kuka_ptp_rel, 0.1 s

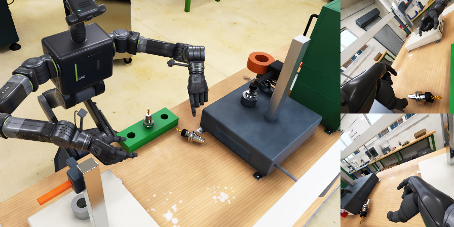R joints 104 56 -88 93 -77 26 -118, 642 -151 141, 12 89 -43, 99 -14 0, 46, tips 15 5 124, 15 88 126, 6 43 74, -10 40 66, -21 39 60. L joints 95 39 -54 83 79 -65 -6, 658 157 162, 32 -13 -94, -67 67 -32, 48, tips 16 -4 124, 15 -90 125, 7 -44 74, -10 -40 66, -22 -39 60. Torso joints 179. Camera 1233 -538 962, -52 51 -68, 66 75 6

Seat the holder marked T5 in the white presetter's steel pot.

R: GRIP(45.9)
L: PTP_REL {A1 -0.08, A2 -0.87, A3 -0.42, A4 -1.22, A5 1.09, A6 -0.92, A7 -4.50}
L: GRIP(47.6)
